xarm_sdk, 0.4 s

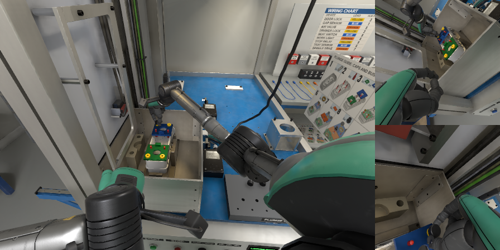R 677 -317 979, 1 -3 -100, 100 6 1, 8, tips 15 30 124, 15 62 126, 7 43 67, -10 40 60, -21 40 54. L 319 -63 1073, 26 25 -93, -83 55 -9, 0, tips 33 -78 95, 29 -110 121, 5 -40 64, -10 -37 59, -22 -38 54. Base. Head -36 36. Camera 83 -52 1437, 65 -47 -60, -58 -81 1
right.set_servo_cartesian([677.4, -317.3, 978.5, 179.7, 1.9, 93.6])
right.set_gripper_position(67)
right.move_thumb(15.2, 30.3, 124.5)
right.move_index(15.2, 62.4, 125.6)
right.move_middle(6.8, 43.4, 66.7)
right.move_ring(-9.5, 40.2, 59.6)
right.move_little(-21.1, 39.7, 54.1)
left.set_servo_cartesian([318.9, -62.7, 1072.6, -174.5, 20.4, -121.4])
left.set_gripper_position(0)
left.move_thumb(32.6, -77.6, 94.6)
left.move_index(28.7, -109.6, 121.3)
left.move_middle(5.4, -40.3, 64.3)
left.move_ring(-9.7, -37.4, 58.9)
left.move_little(-22.2, -37.8, 54.0)
base.move(0.0, 0.0, 0.0)
head.move(-35.6, 35.5)

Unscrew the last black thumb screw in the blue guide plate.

right.set_servo_cartesian([676.8, -314.9, 976.0, 179.6, 13.2, 135.6])
right.set_gripper_position(0)
right.move_thumb(15.9, 46.5, 119.6)
right.move_index(17.6, 46.4, 120.5)
right.move_middle(6.8, 44.4, 63.0)
right.move_ring(-10.5, 42.0, 55.9)
right.move_little(-21.4, 41.5, 50.8)
left.set_servo_cartesian([319.0, -62.5, 1072.6, -174.6, 20.4, -121.6])
left.move_thumb(32.8, -77.9, 95.0)
left.move_index(29.3, -109.0, 121.3)
left.move_middle(5.4, -40.3, 64.2)
left.move_ring(-9.5, -37.6, 59.6)
left.move_little(-22.1, -37.8, 54.0)
base.move(0.0, 0.1, 0.0)
